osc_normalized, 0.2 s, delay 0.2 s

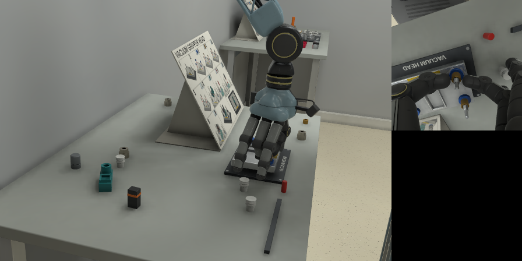R 279 148 49, 1 4 -100, 19 98 4, 19, tips 0 -23 157, 30 97 176, 0 20 159, -30 97 175. Base. Camera 49 1141 488, 37 -86 -35, -91 -41 5

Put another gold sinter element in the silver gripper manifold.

[-0.002, -0.109, 0.147, 0.000, 0.000, -0.014, 0.63, 0.000, 0.000, 0.000, 0.000, 0.040, -0.032, 0.000, -0.001, 0.006, 0.000, 0.060, -0.042, 0.000, 0.000, 0.000]
